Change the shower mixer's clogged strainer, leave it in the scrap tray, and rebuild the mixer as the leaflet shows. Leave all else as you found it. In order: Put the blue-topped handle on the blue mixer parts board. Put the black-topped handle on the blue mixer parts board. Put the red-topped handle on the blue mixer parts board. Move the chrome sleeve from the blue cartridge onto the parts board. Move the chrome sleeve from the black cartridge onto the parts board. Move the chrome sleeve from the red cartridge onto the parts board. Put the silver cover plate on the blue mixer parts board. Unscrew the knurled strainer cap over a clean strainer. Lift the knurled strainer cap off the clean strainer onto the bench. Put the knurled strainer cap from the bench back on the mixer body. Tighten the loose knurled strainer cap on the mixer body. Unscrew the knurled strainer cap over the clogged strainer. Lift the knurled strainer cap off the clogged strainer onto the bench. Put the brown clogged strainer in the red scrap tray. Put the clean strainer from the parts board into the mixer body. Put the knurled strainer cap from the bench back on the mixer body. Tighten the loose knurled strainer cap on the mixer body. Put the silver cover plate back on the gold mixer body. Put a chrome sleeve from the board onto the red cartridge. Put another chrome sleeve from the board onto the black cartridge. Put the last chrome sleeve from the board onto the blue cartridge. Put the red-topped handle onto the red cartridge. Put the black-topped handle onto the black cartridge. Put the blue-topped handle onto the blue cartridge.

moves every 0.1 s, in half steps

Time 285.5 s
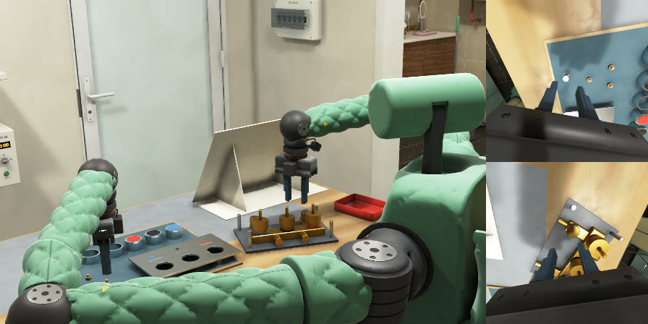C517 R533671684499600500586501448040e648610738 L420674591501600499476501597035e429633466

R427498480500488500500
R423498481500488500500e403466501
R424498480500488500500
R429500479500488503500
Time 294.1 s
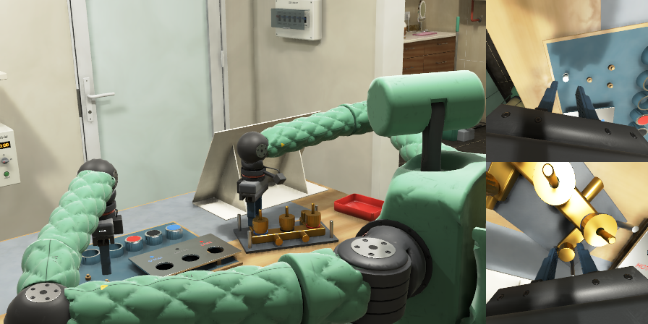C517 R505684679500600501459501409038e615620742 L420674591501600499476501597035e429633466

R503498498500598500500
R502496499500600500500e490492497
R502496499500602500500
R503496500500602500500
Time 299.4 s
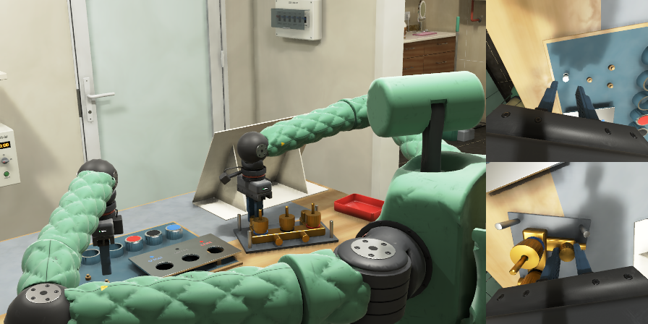C517 R507683680502600500439501579026e615614741 L420674591501600499476501597035e429633466

R500496497500406500500e490510500
R500496497500404500500
R502496499500406500500e491512502
R502496499500406500500
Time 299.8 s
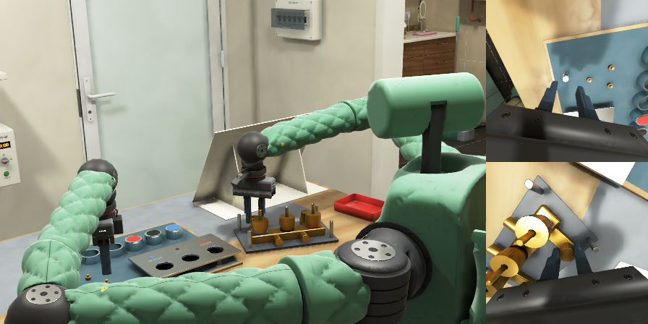C517 R506683680501600501403501523026e615616742 L420674591501600499476501597035e429633466

R502496499500406500500e490510503
R500496497500406500500
R500496497500406500500e490510500
R500498497500404500500
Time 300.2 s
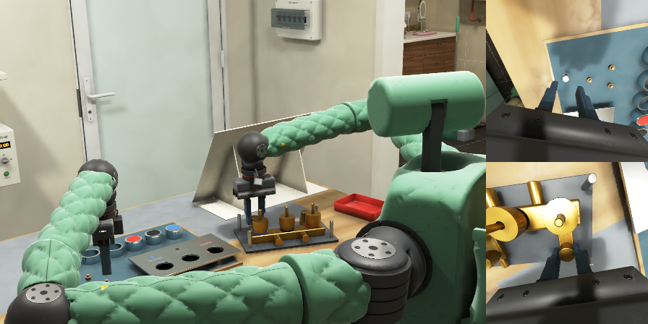C517 R505683680500600502410501457026e615618742 L420675591501600499476501597035e429633466

R500496497500408500500e490510500
R503496498500406500500
R503498498500404500500e488510501
R502498499500408500500
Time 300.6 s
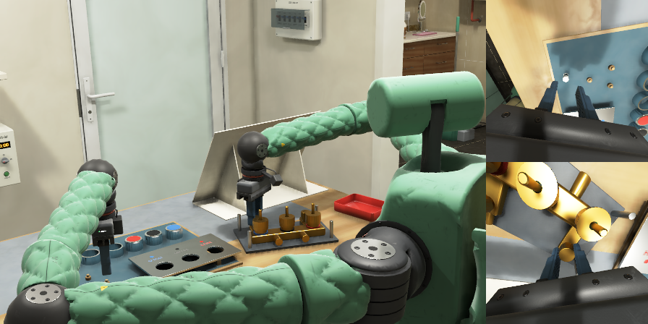C517 R505683679499600502457501410026e615619742 L420674591502600499476501597035e429633466

R502498499500414500500
R502496499500422500500e489508499
R502496499500440500500
R502498499500456500500
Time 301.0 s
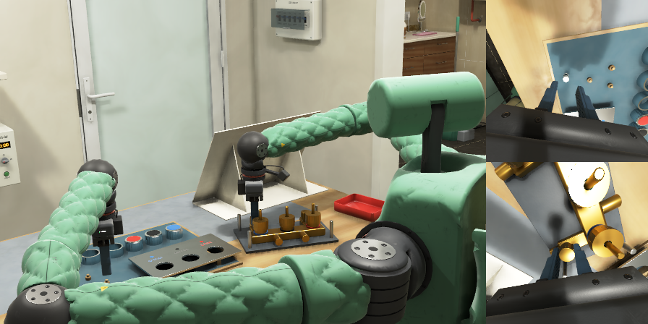C517 R505683679499600501506501400026e615621742 L420674591502600499476501597035e429633466

R502498499500476500500
hold
hold
R502498499500500500515
R502498499500500500511
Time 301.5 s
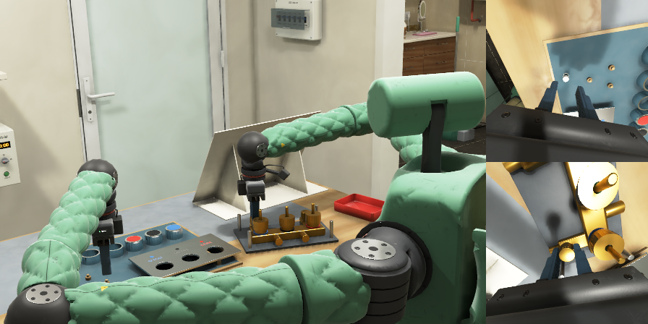C517 R505683679499600501513501401026e615621743 L420674591501600499476501597035e429633466

hold
hold
R502496499500502500500
R502496499500516500500
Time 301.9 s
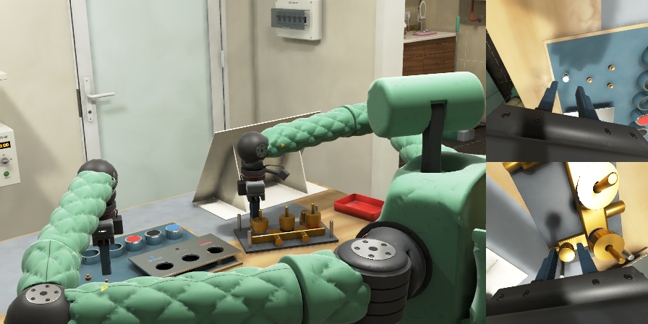C517 R505683679499600501512501401037e615621743 L420674591502600499476501597035e429633466

R502496499500534500500
R502498499500556500500e489496499
R502498499500572500500
R502496499500586500500
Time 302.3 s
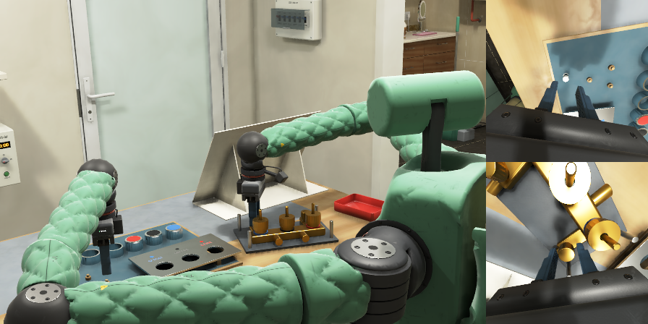C517 R505683679499600501476501403037e615620742 L420674591501600499476501597035e429633466

R503498500500594500500e493494498
R503496500500600500500
R504496499500600500500
R502496499500600500500e492492499
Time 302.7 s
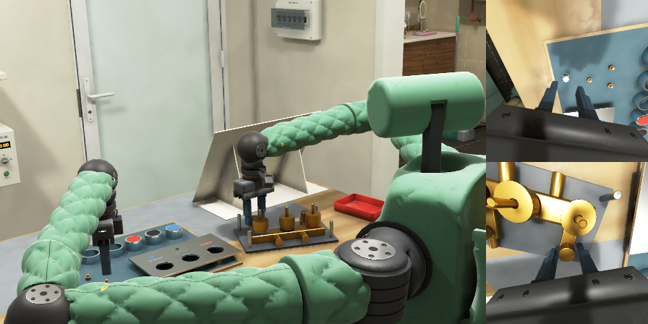C517 R505683680500600501419501442037e615619742 L420674591502600499476501597035e429633466

R502498499500600500500
R502496499500602500500e490490497
R502500499500600500500
R500498500500600500500e490492497
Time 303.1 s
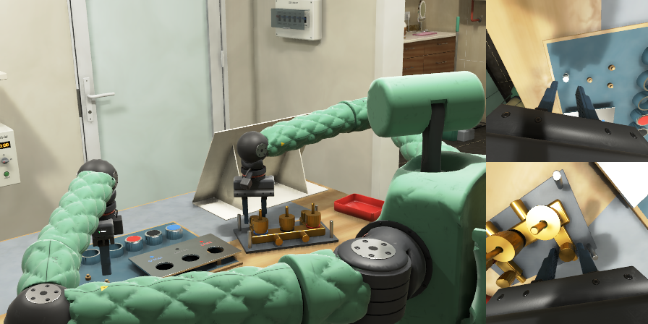C517 R506683680502600501400501510037e615616742 L420674591502600499476501597035e429633466

R502498499500602500500
R502496499500602500500
R502496499500600500500e490492497
R502496499500600500500
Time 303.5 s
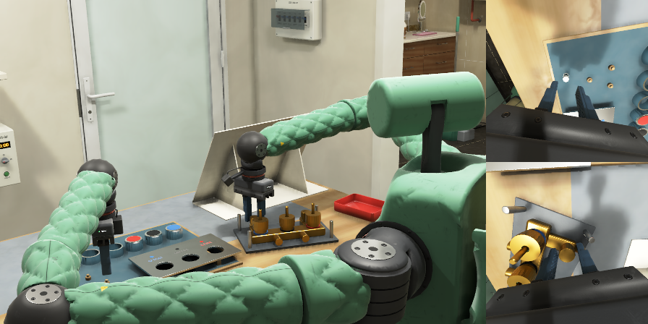C517 R506683680502600499433502574037e615614741 L420674591501600499476501597035e429633466

R502496499501600502500
R502498499501600502500e490490497
R503498500500600500500
R502498499500602500500
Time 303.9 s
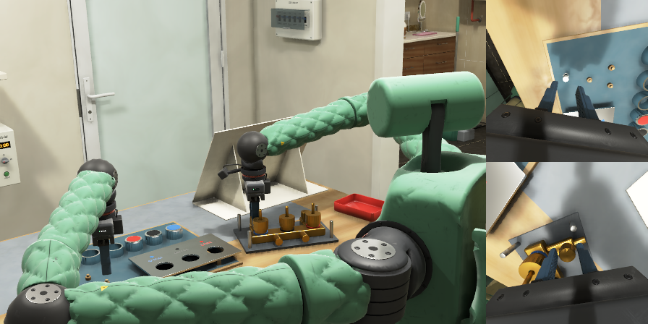C517 R507683679501600499498501600037e615612741 L420674591501600499476501597035e429633466

R503498498500602500500e490492497
R503498498500600500500
R503496500500602500500e489488496
R502498499500600500500
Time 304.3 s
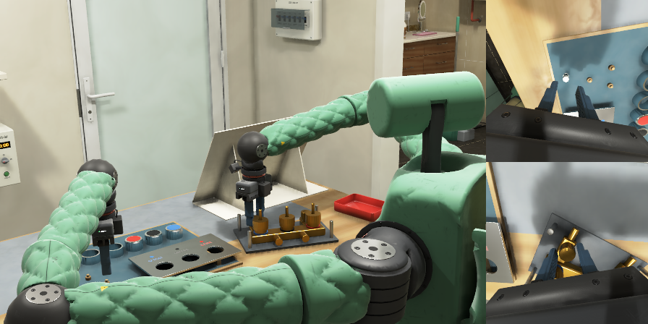C517 R507683678500600498565501576037e615610740 L420674591502600499476501597035e429633466

R502498499500602500500e488488497
R502498499500600500500
R501494502500600500500e489488496
R503496500500592500500
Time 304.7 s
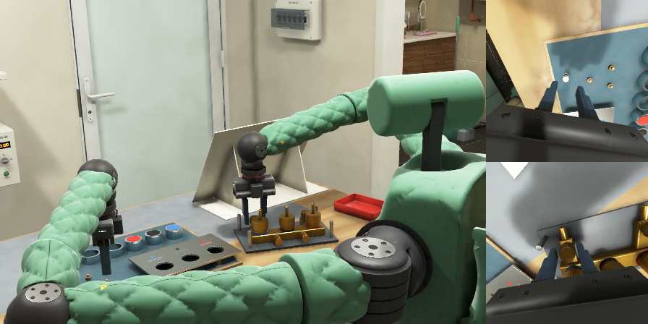C517 R506683678499600499599501514037e615607740 L420674591501600499476501597035e429633466

R503498500500584500500
R502498499500566500500e489494496
R502498499500546500500
R502496499500524500500
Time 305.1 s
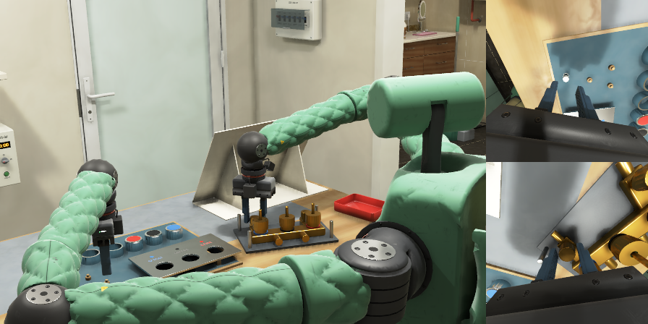C517 R506683678498600500594501465037e615605739 L420674591502600499476501597035e429633466

hold
hold
R503498500500500500463
hold
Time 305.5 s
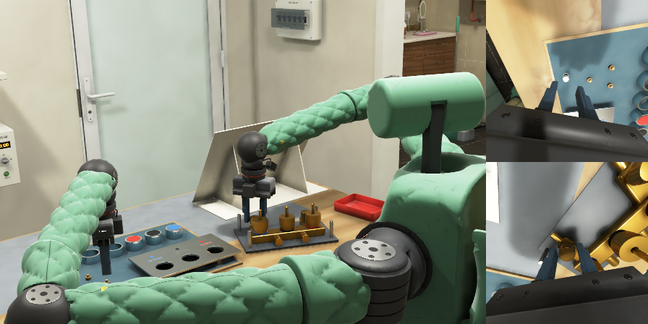C517 R506683678499600499592501462037e615605739 L420674591501600499476501597035e429633466

hold
hold
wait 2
R502498499500484500500
R502498499500466500500
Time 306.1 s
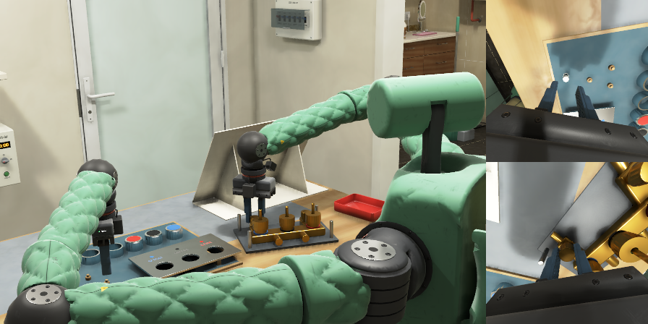C517 R506683678499600499594501465027e615605739 L420674591501600499476501597035e429633466

R502498499500448500500e488506501
R502498499500432500500
R502498499500418500500
R502498499500410500500e490516503
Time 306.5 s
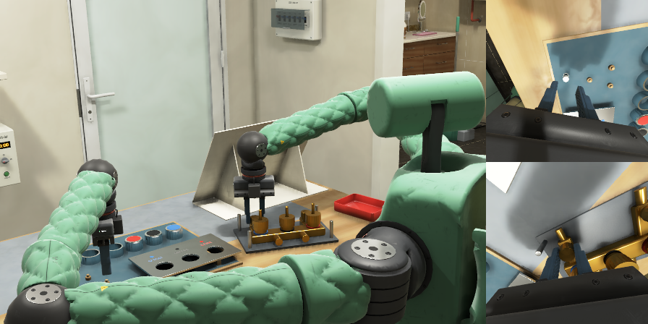C517 R506683678499600499599501511027e615607740 L420674591501600499476501597035e429633466

R502498499500406500500
R502498499500408500500e490512503
R502498499500406500500
R502498499500406500500
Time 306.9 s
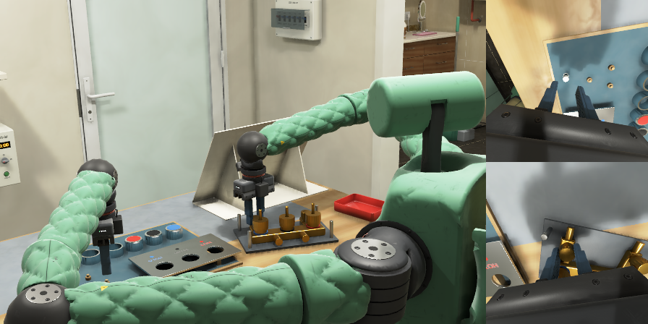C517 R507683678500600499571501570027e615609740 L420674591501600499476501597035e429633466

R502498499500406500500e491514502
R502498499500406500500
R502498499500406500500e491512502
R502498499500404500500
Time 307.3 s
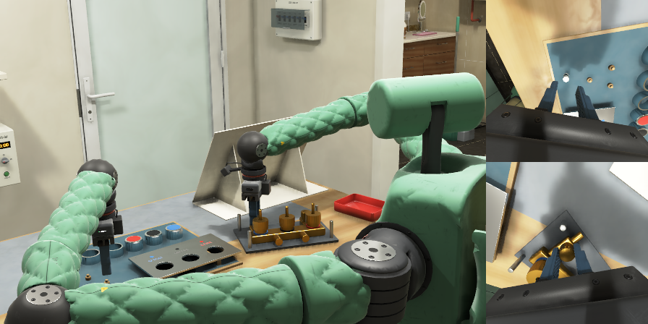C517 R507683679501600499511501599027e615612741 L420674591502600499476501597035e429633466

R502498499500406500500e490512503
R502498499500406500500
R502498499500406500500e490512503
R502498499500406500500
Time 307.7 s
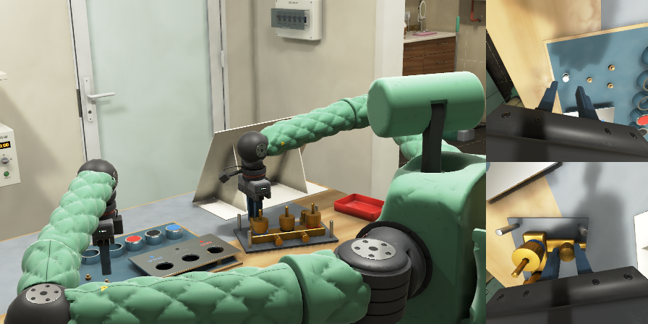C517 R507683680501600500446501584027e615614741 L420674591501600499476501597035e429633466

R502498499500406500500e491510502
R502498499500406500500
R502498499500404500500
R502498499500406500500e491512502
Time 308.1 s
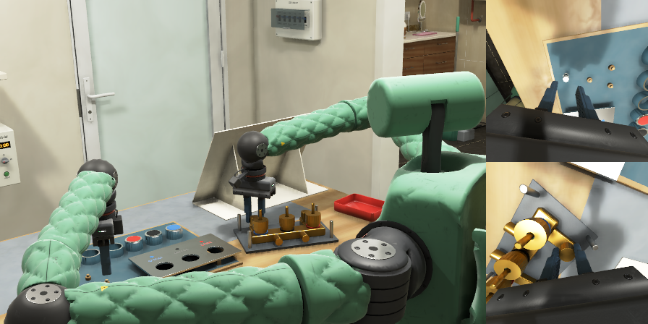C517 R506683680501600501405501531027e615616742 L420674591501600499476501597035e429633466

R502498499500406500500
R502498499500406500500
R502498499500406500500e488510501
R502498499500406500500
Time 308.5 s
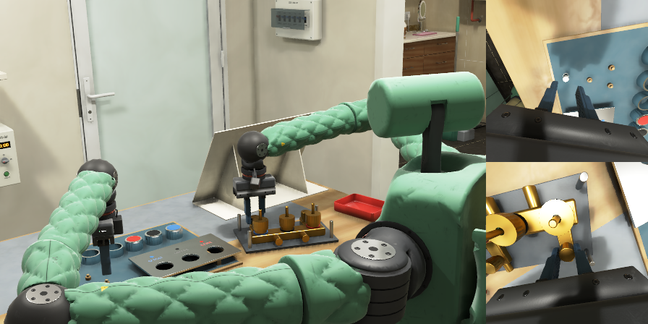C517 R505683680501600501406501465027e615618742 L420674591501600499476501597035e429633466

R502498499500406500500
R502498499500406500500e490510500
R502498499500404500500
R502498499500406500500
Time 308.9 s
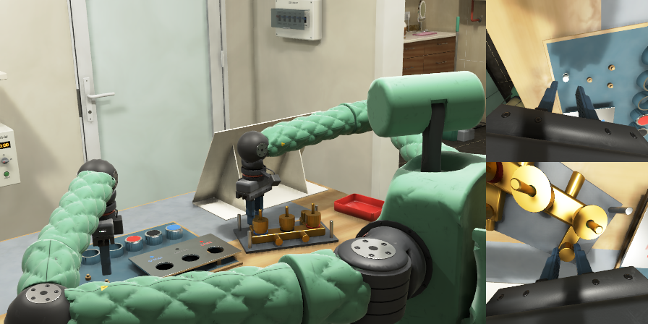C517 R505683679500600501450501413027e615619742 L420674591501600499476501597035e429633466

R502498499500414500500e488510501
R502498499500424500500
R502498499500440500500
R502498499500456500500
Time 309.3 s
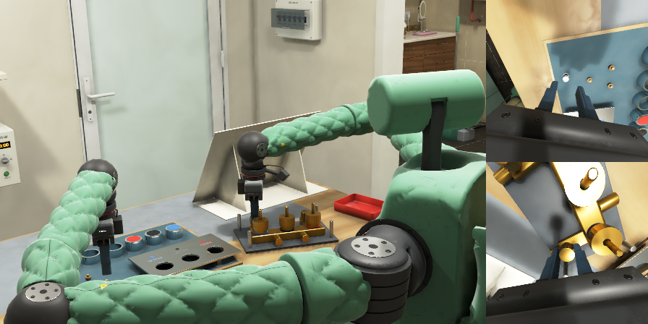C517 R505683679499600501502501400027e615621743 L420674591501600499476501597035e429632466

R502498499500476500500
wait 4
R500498497
hold
hold
R502498499
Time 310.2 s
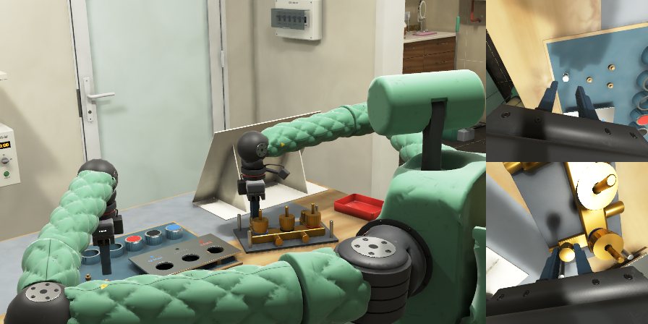C517 R505683679499600501513501401027e615621743 L420674591501600499476501597035e429632466

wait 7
R502498499500500500514
R502498499500500500511
hold
hold
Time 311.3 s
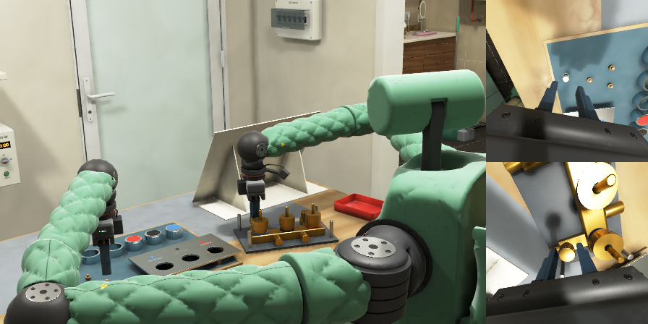C517 R505683679499600501513501401038e615621743 L420674591501600499476501597035e429632466

R502498499500504500500
R502498499500516500500
R500498497500534500500
R502498499500556500500
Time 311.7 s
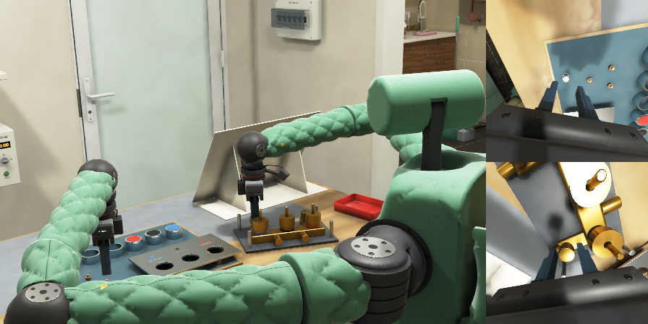C517 R505683679499600501501501400038e615622743 L420674591501600499476501597035e429632466

R502498499500574500500e492496499
R503496500500588500500
R502496499500596500500e492492499
R502498499500600500500
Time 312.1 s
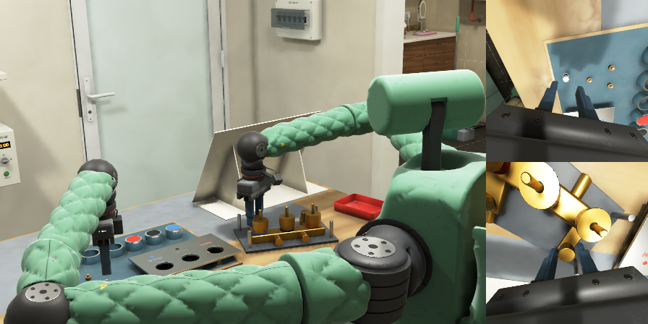C517 R505683679500600501444501417038e615620743 L420674591501600499476501597035e429632466

R502498499500600500500
R502498499500600500500e493494498
R502496499500602500500
R502496499500600500500
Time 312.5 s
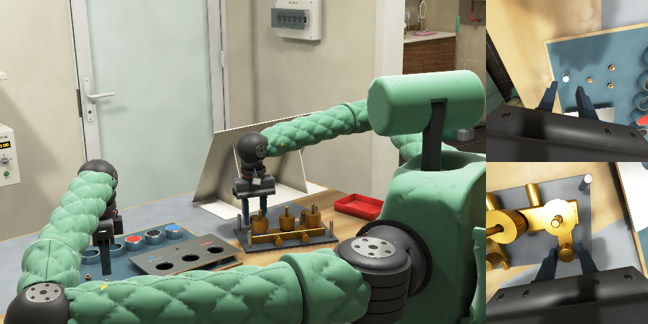C517 R505683680501600501403501476038e615618742 L420675591502600499476501597035e429633466

R502496499500600500500e492492499
R503498500500598500500
R502496499500600500500
R502498499500600500500e490494497
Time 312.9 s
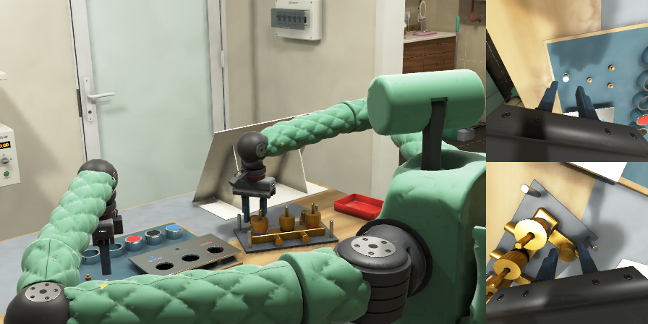C517 R506683680502600500411502546038e615617742 L420674591501600499476501597035e429632466

R502496499500602500500
R502496499500602500500
R502498499502600499500e489492499
R502498499502600499500
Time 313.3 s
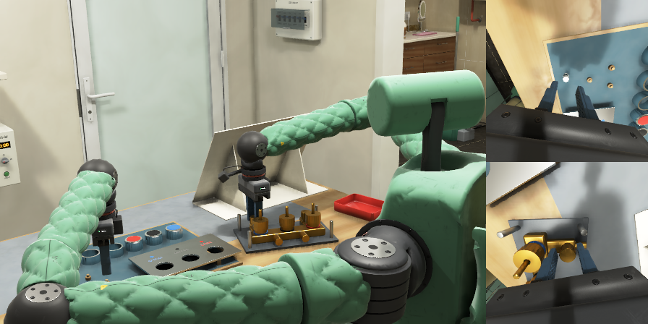C517 R507683679502600499464502593038e615615742 L420674591501600499476501597035e429633466

R502498499500602500500e490488497
R502498499501598502500
R503498500501598502500
R503498500500602500500e490494497
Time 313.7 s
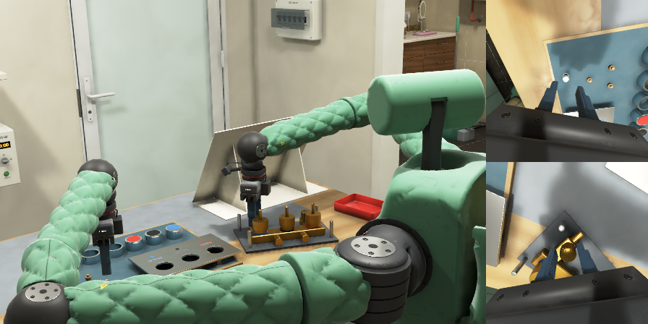C517 R507683679500600499535501594038e615613741 L420674591501600499476501597035e429632466

R503498500500602500500
R502496499500602500500e489488496
R502498499500600500500
R502496499500602500500
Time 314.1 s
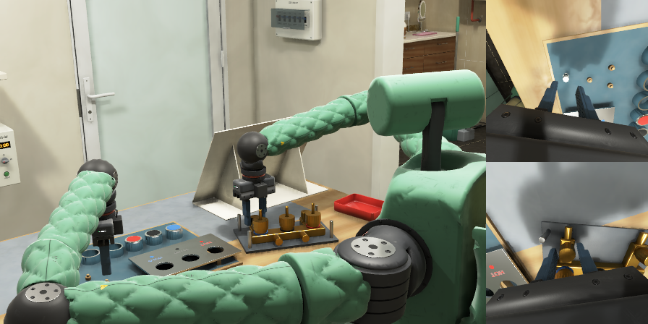C517 R507683678499600499589501546038e615610741 L420674591502600499476501597035e429633466

R503496500500598500500e490490497
R503496500500592500500
R502496499500580500500
R502498499500564500500
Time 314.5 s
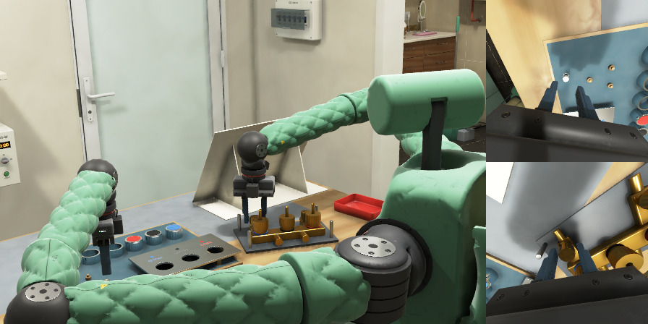C517 R506683678499600499598501482038e615608740 L420674591501600499476501597035e429632466

R502498499500544500500e488494497
R502498499500522500500
R502496499500508500500
hold
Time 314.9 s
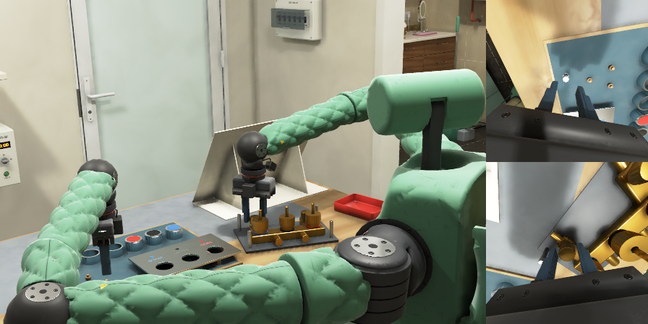C517 R506683678498600500592501462038e615607740 L420674591501600499476501597035e429632466

R503498500500500500462
hold
hold
hold
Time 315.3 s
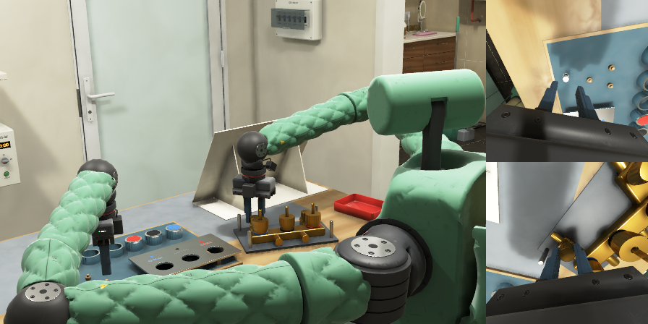C517 R506683678499600500592501462027e615607740 L420674591501600499476501597035e429632466

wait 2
R502498499500484500500
R502498499500466500500
R502498499500448500500
R502498499500434500500e490510500
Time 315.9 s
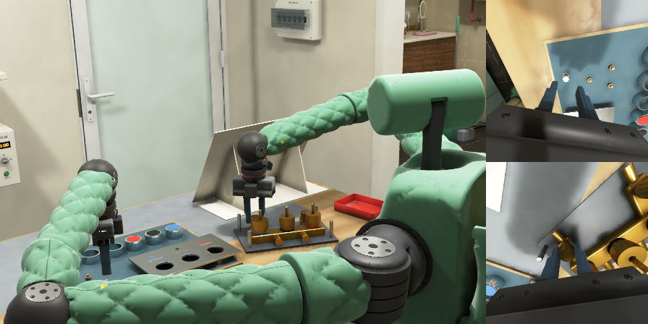C517 R506683678499600499598501482027e615608740 L420674591501600499476501597035e429632466

R502498499500418500500
R502498499500410500500
R502498499500406500500e490512503
R500498497500406500500
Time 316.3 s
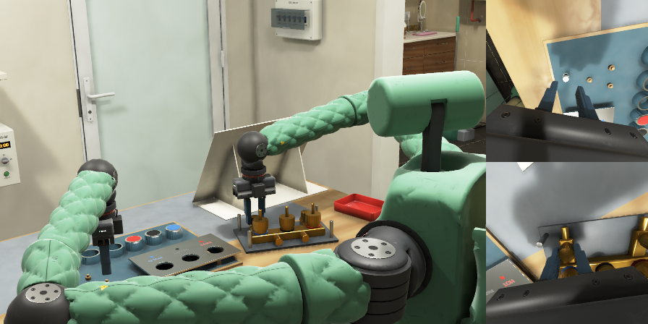C517 R507683678499600499590501543027e615610741 L420674591501600499476501597035e429633466

R500498497500406500500
R500498497500406500500e490512503
R500498497500408500500
R500498497500406500500
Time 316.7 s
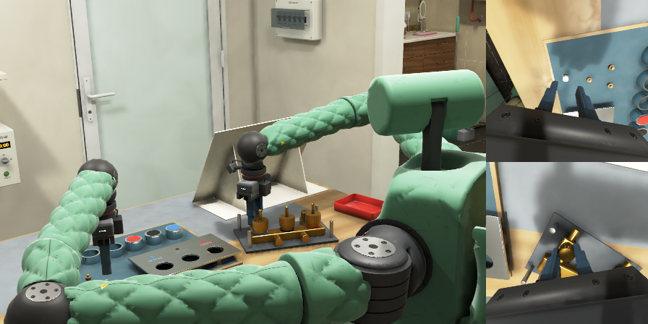C517 R507683679500600499543501590027e615612741 L420674591501600499476501597035e429632466

R500498497500406500500e491512502
R500498497500404500500
R500498497500406500500e491510502
R500498497500408500500
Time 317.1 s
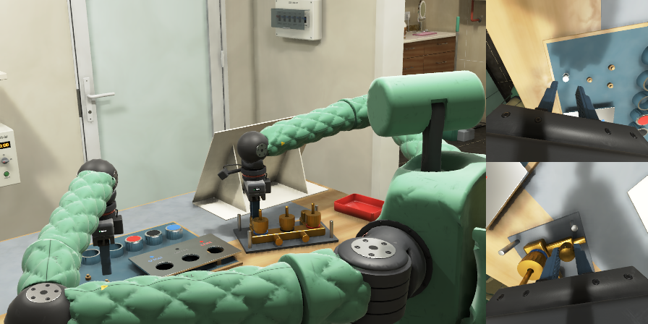C517 R507683680501600499477501597027e615614741 L420674591501600499476501597035e429633466

R500498497500406500500
R500498497500408500500e490510503
R500498497500406500500
R500498497500408500500
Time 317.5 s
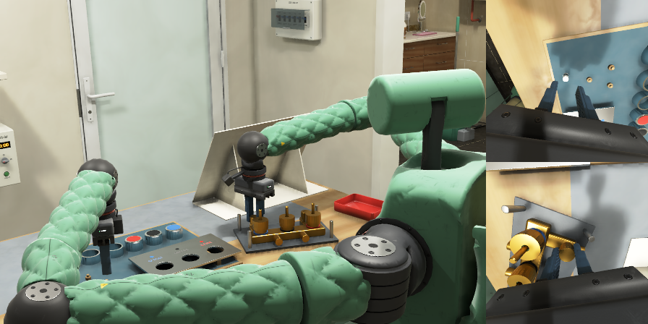C517 R507683680502600500421501561027e615616742 L420674591501600499476501597035e429632466

R500498497500406500500e490512500
R500498497500406500500
R500498497500406500500
R502498499500406500500e491510502
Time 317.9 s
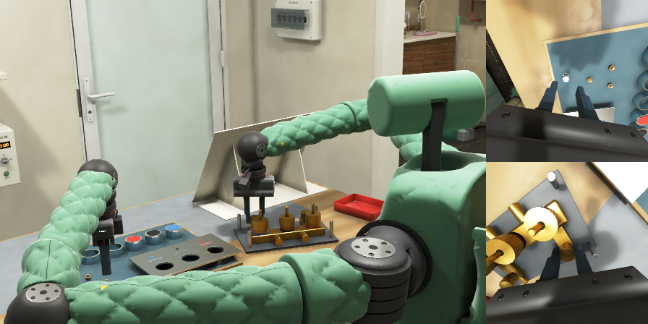C517 R506683680501600502400501498027e615618742 L420674591501600499476501597035e429633466

R502498499498406501500
R502498499500406500500
R502498499500406500500e490512500
R502498499500408500500
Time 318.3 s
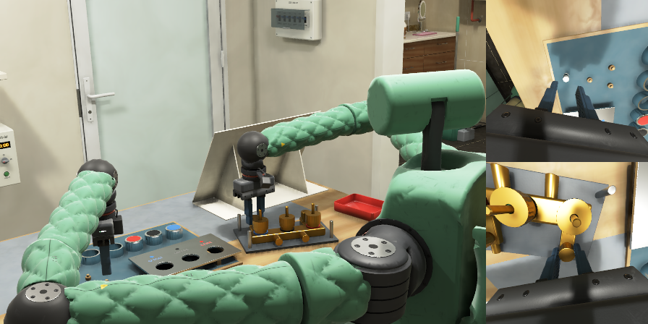C517 R505683680500600502424501435027e615620742 L420674591501600499476501597035e429633466

R502498499500408500500e490508500
R502498499500408500500
R502498499500412500500
R502498499500422500500e490508500
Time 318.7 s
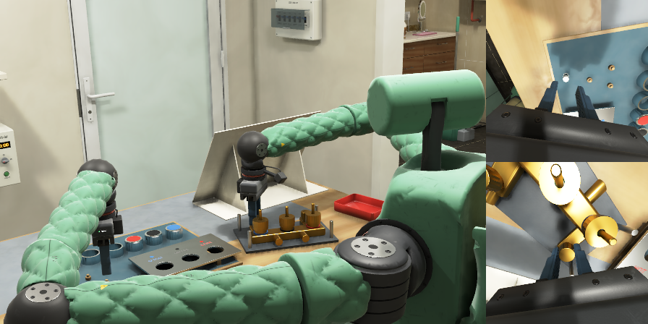C517 R505683679499600501480501402027e615621743 L420674591501600499476501597035e429633466

R502496499500440500500
R502496499500456500500
R502498499500476500500
R502498499
